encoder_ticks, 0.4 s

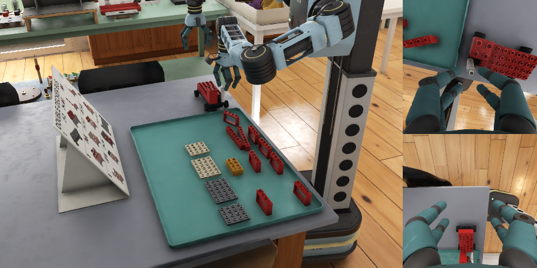R joints 64 61 -59 107 -100 101 30, 459 -282 920, 0 1 -100, -98 -21 0, 80, tips 19 -48 131, 19 48 131, -19 48 131, -19 -48 131. L joints 70 23 -82 111 -108 97 23, 371 14 860, 0 0 -100, 46 -89 0, 27, tips 18 22 131, 19 -22 131, -19 -21 131, -19 21 131. Torso joints 655. Base. Camera 574 1417 1510, -6 -85 -52, -100 9 -3
2773,2736,1382,3268,914,3199,2387,80,19,-48,131,19,48,131,-19,48,131,-19,-48,131,2839,2306,1118,3308,822,3146,2309,27,18,22,131,19,-22,131,-19,-21,131,-19,21,131,655,0,0,2048

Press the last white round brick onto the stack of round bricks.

2773,2737,1382,3268,914,3199,2387,80,19,-48,131,19,49,131,-19,49,131,-19,-49,131,2857,2302,1139,3317,846,3164,2317,27,18,21,131,19,-22,131,-19,-21,131,-19,21,131,655,0,0,2048
